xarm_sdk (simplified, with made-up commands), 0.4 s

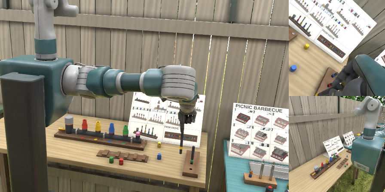R 359 -490 208, 0 0 -100, 100 1 0, 0, tips 14 37 123, 16 57 124, 7 45 63, -10 42 56, -22 41 51. Base. Camera -869 -568 745, 93 20 -30, 22 -97 5
arm.set_servo_cartesian([359.4, -490.3, 207.8, 180.0, 0.0, 90.4])
arm.set_gripper_position(0)
arm.move_thumb(14.5, 36.8, 123.2)
arm.move_index(16.1, 56.6, 124.4)
arm.move_middle(6.7, 44.7, 62.6)
arm.move_ring(-10.3, 42.4, 56.0)
arm.move_little(-21.6, 41.1, 51.4)
base.move(0.0, 0.0, 0.0)

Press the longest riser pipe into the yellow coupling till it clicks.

arm.set_servo_cartesian([386.1, -411.4, 217.7, 179.9, -0.2, 90.4])
arm.move_thumb(20.5, 63.8, 111.2)
arm.move_index(20.7, 31.5, 111.1)
arm.move_middle(6.6, 44.7, 62.5)
arm.move_ring(-10.6, 42.6, 55.6)
arm.move_little(-21.6, 42.1, 50.5)
base.move(0.0, -0.1, 0.0)
